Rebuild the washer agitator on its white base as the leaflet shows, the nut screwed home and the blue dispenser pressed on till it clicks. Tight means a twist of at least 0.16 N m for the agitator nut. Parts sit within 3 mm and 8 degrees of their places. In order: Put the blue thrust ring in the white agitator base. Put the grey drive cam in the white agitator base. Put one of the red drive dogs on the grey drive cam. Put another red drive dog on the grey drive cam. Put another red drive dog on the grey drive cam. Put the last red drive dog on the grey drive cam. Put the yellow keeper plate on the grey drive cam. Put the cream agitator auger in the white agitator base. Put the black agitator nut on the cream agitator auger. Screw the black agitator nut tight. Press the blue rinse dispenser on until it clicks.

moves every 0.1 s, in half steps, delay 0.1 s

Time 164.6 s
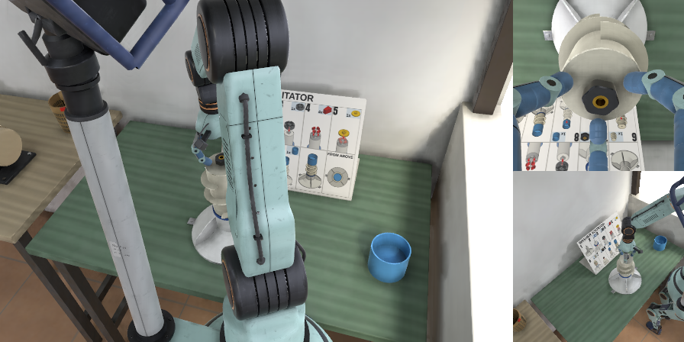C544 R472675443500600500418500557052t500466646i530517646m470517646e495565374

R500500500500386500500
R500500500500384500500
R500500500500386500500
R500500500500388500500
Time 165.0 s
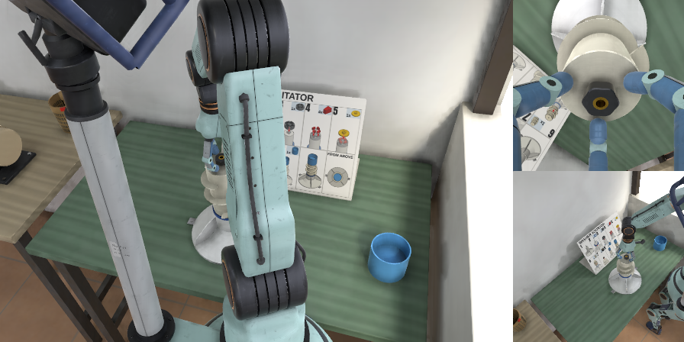C544 R472675443500600500404500474052t500466646i530517646m470517646e495565374

R500500500500386500500
R500500500501386499500
R500500500501408499500
R499500499500454500500
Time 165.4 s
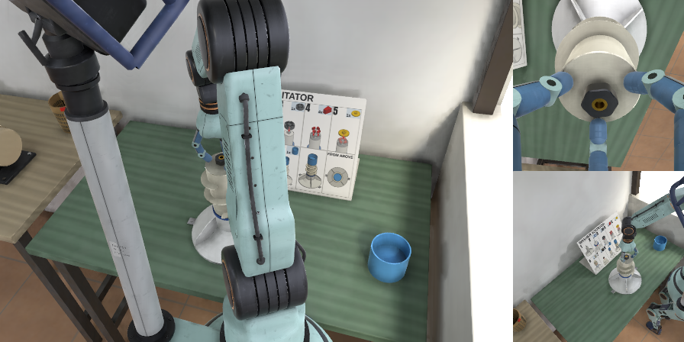C544 R472675443500600500452500412052t500466646i530517646m470517646e495565374

hold
hold
Rt500504500i497498500m504498500
Rt500505500
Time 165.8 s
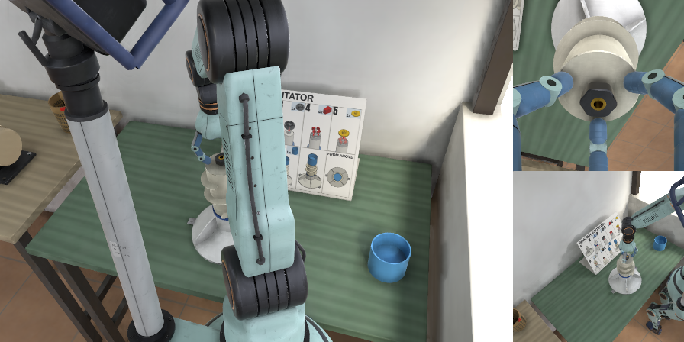C544 R472675443500600500457500410051t500467646i529517646m471517646e495565374

Ri497498500m504498500
Rt500505500i497498500m504498500
Rt500505500i497498500m504498500
Ri497498500m504498500
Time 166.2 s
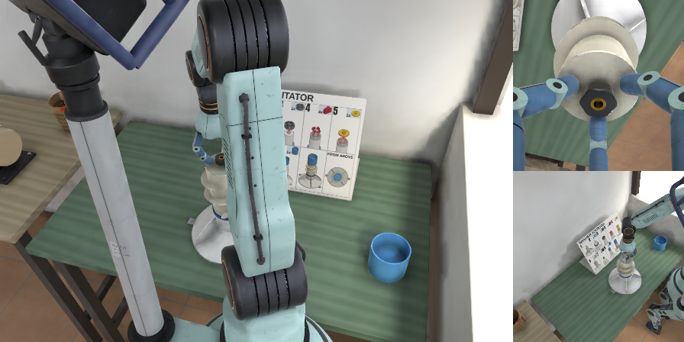C544 R472675443500600500457500410040t500473646i525514646m476514646e495565374

Rt500505500i497498500m504498500
Rt500505500i497499500m504498500
Ri497499500m504498500
Rt500505500i497499501m499500500
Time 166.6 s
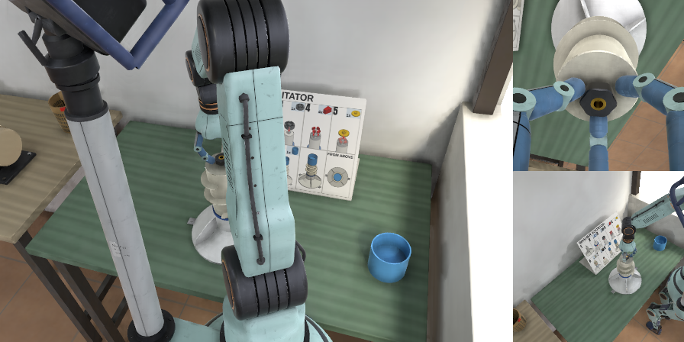C544 R472675443500600500457500410032t500478647i522513646m479512647e495565374

Rt500499500i497498501m499500500
Rt500499500i497498501
R500500500500504500500i495497500
R500500500500544500500i495497500
R500500500500588500500t500503499i496498498m504498499
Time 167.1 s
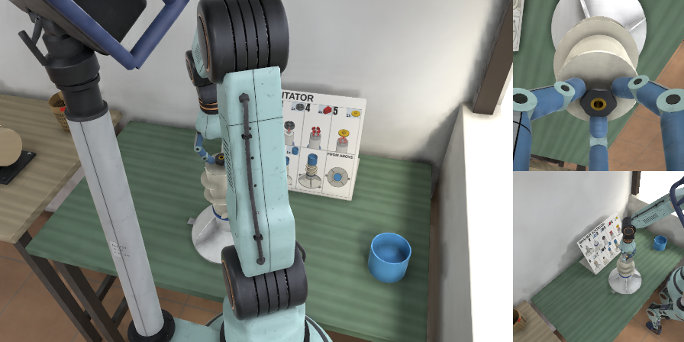C544 R472675443500600500451500413030t500478647i519511647m478513647e495565374

R499502501500608500500t500509497i490495495m511494496
R499502501500614500500t500514494i483492490m517490492
R499500501500614500500t500516492i478490487m520488489
R499500501500614500500i477490486m520487488
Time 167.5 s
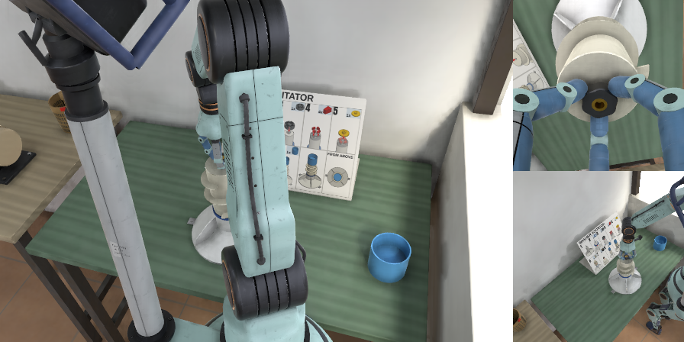C544 R472675443500600500403500475025t500481646i519508646m481512646e495565374

R500498503500616500500i477491487m519487489
R500498503500614500500i476492487
R500498503500614500500m518486489
R501498504500616500500
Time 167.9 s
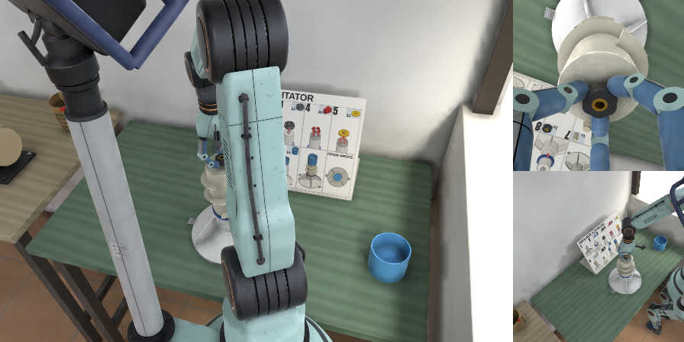C544 R472676443501600500419500559025t500481646i519507646m482512646e495565375

R501498504500614500500
R503498503500614500500i476494488
R503498503501616501500
R504498504501614499500
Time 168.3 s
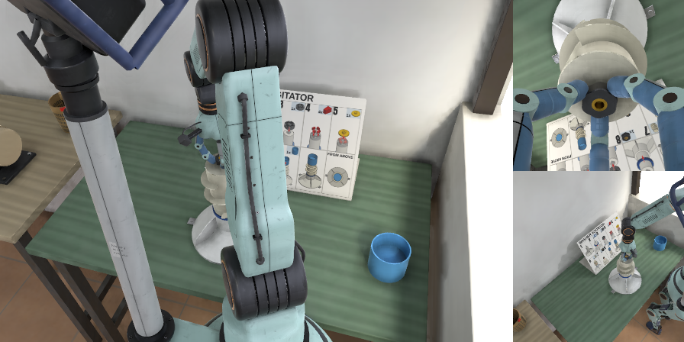C544 R471676443500600499493501600025t500481646i519507646m482512646e495565375

R505498503501614499500
R505498503500614500500
R505498503500616500500
R506498500500614500500
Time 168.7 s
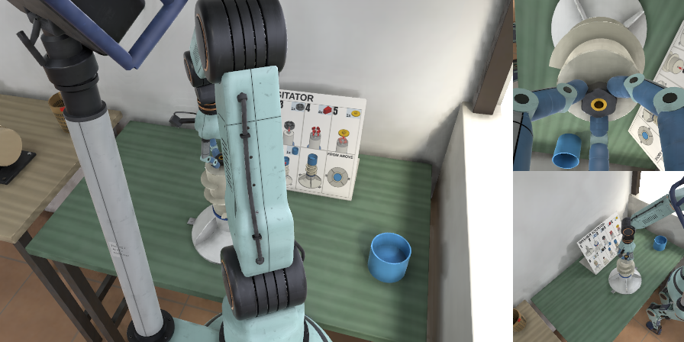C544 R471676443500600499572501570025t500480646i519507646m482511646e495565375

R506498500501614499500i476495488
R504500499501616499500
R504500499500614500500
R504498499500616500500
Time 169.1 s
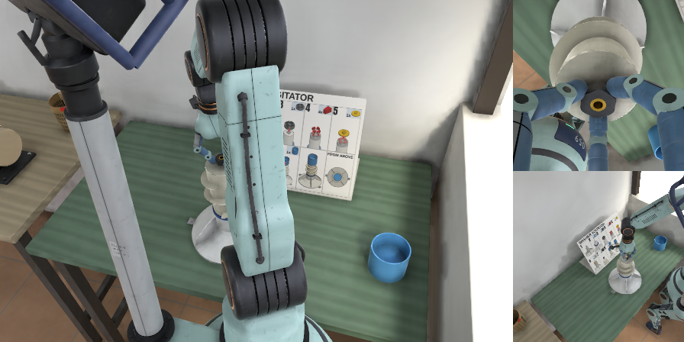C544 R471676444500600500599500490025t500480646i518507646m481511646e495565375

R504498499500616500500
R503500497500610500500
R503500497500570500500
hold
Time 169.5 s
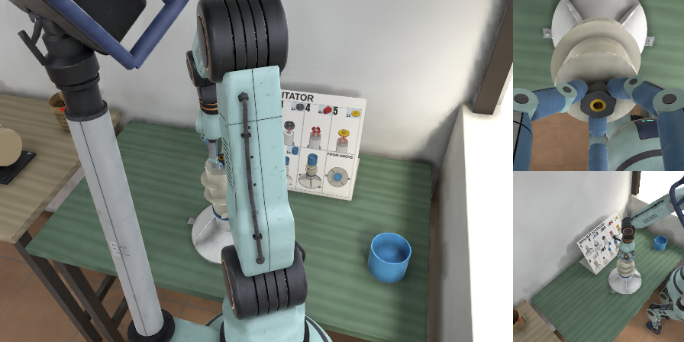C544 R472676444499600500561501421025t500480646i517507646m480510646e495565375

R501498499499504499500
hold
hold
Rt500513494i483494491m517491491
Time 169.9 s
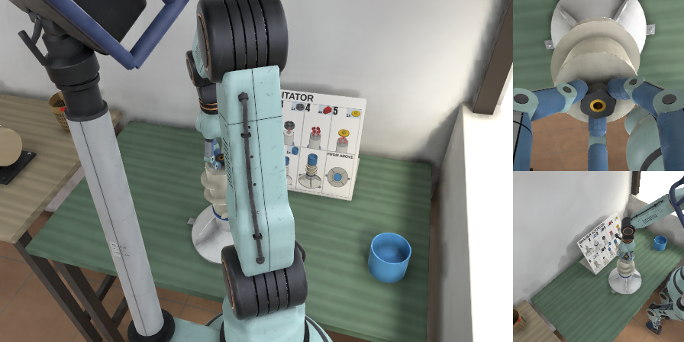C544 R472676444500600500556500417027t500479646i518508646m479511646e495565375

Rt500505498i493498497m507496497
Rt500499500i501500500m499500500
Rt500497500i502502500m498501500
Rt500495500i504503500m496502500
Rt500488500i512509500m490507500
Rt500487500i511508500m492506500
Rt500492500i508506500m495504500
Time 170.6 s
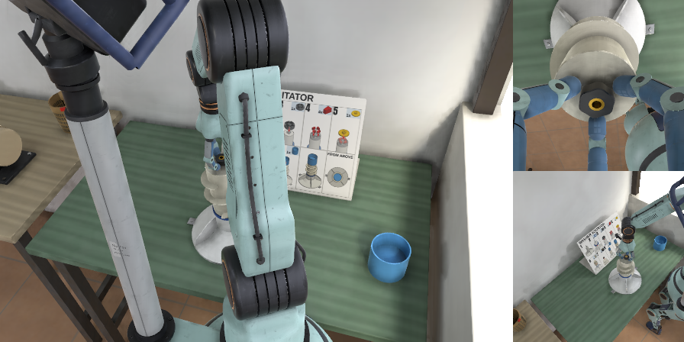C544 R472676443500600500557500418047t500468646i527514646m471516646e495565375

hold
hold
R500500500500494500500
R500500500500456500500
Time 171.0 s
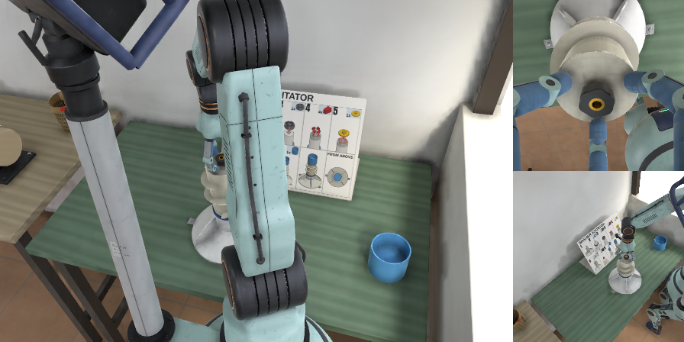C544 R472676443500600500558500419053t500465646i530517646m470517646e495565375

R499500499500412500500
R499500499500392500500
R500500500500386500500
R500500500500386500500
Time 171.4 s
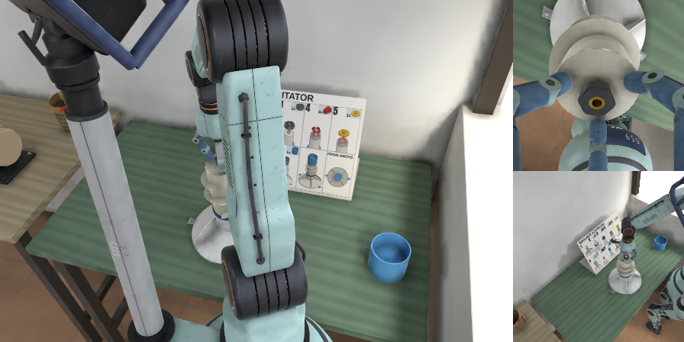C544 R472676443500600500598500480053t500465646i530517646m470517646e495565375

R500500500500384500500
R500500500500386500500
R500500500500384500500
R500500500499386501500
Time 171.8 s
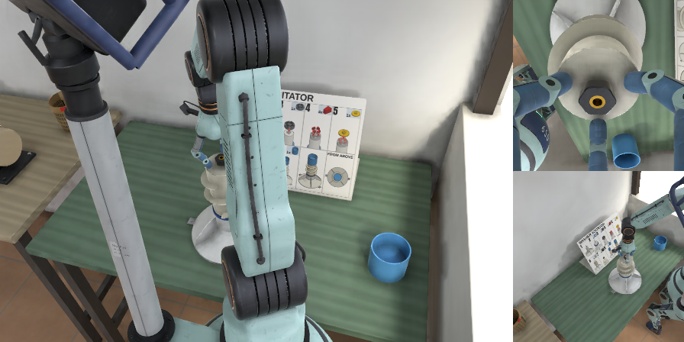C544 R472676443500600500577500563053t500465646i530517646m470517646e495565375

R500500500499388501500
R501500501500386500500
R500500500500386500500
R500500500500386500500
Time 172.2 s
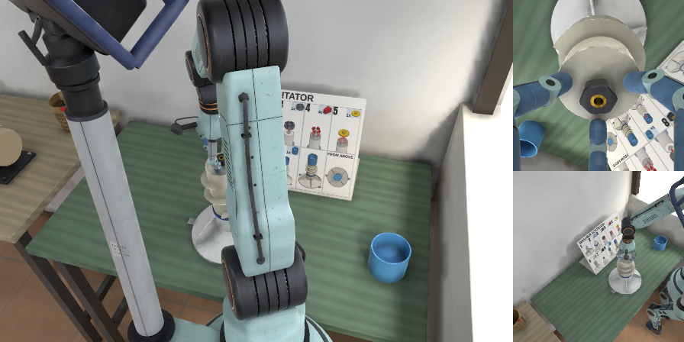C544 R472676443500600500501500600053t500465646i530517646m470517646e495565375

R500500500500388500500
R500500500500386500500
R500500500500386500500
R500500500500386500500
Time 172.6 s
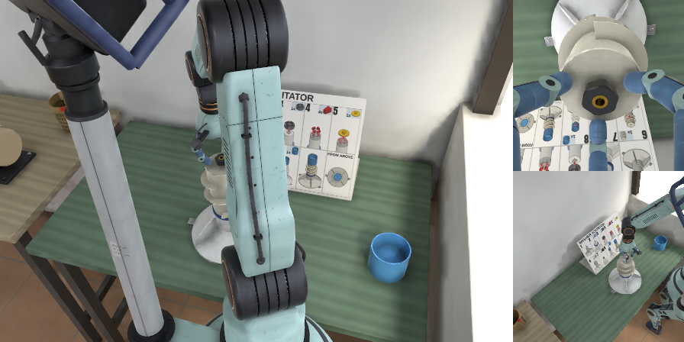C544 R472676443500600500425500566053t500465646i530517646m470517646e495565375

R500500500500386500500
R500500500500384500500
R500500500500386500500
R500500500500384500500
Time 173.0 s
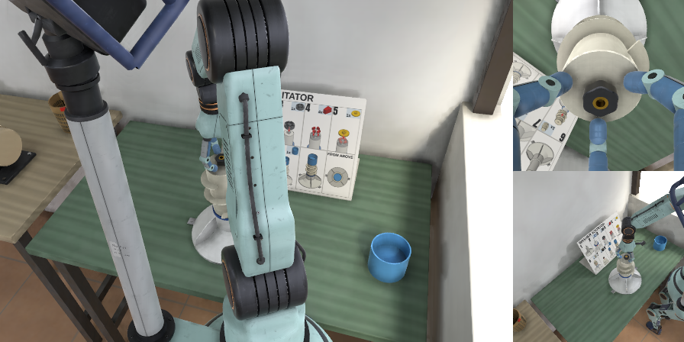C544 R472675443500600500401500484053t500465646i530517646m470517646e495565375

R500500500500386500500
R500500500501384499500
R500500500501390499500
R500500500500430500500
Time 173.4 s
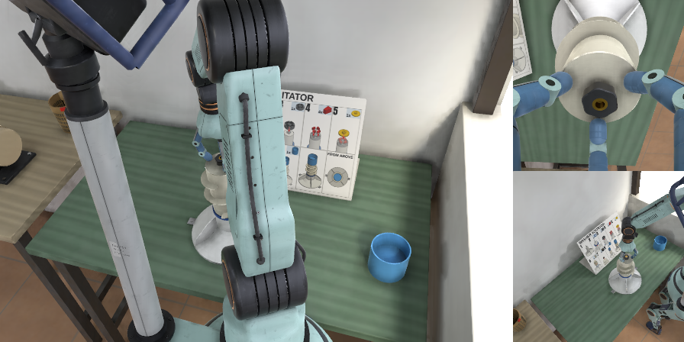C544 R472675443500600500447500415053t500465646i530517646m470517646e495565375

R500500500500476500500
R500500500500496500500
hold
Rt500504500i496498500m504498500
hold
